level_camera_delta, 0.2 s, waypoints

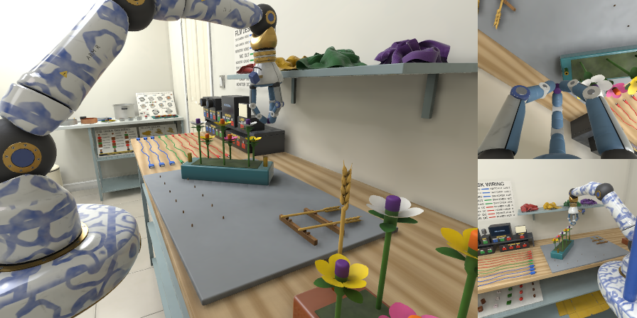R 82 106 782, 8 100 2, -58 2 81, 9, tips 0 -12 146, 10 6 147, -12 6 146. Base. Camera 323, -1 28 96, 100 3 0

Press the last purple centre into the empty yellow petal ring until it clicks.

R482483543499485501491t500507497i490494495m509494495 B500500500
